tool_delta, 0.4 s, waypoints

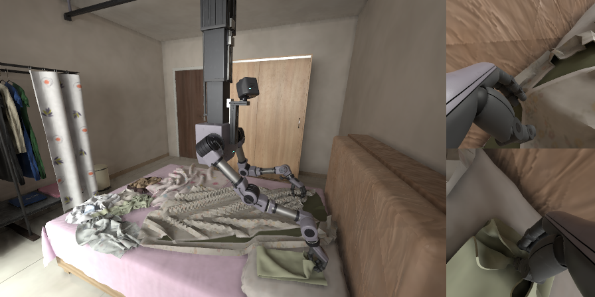R 462 807 770, -28 96 4, 95 28 -15, 0, tips 15 44 121, 21 58 125, 5 58 125, -12 57 123, -30 58 110. L 574 703 1275, 10 99 -11, -69 15 70, 41, tips 15 -19 125, 23 -74 126, 5 -75 125, -13 -75 121, -34 -76 109. Base. Camera 1380, 0 25 97, 100 -1 0

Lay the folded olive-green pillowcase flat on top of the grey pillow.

R500500500500500500540t500475503i501515500m500516501r498517499l497516499 L500500500500500500499t500500500i501500500m500500500r500500501l500500500
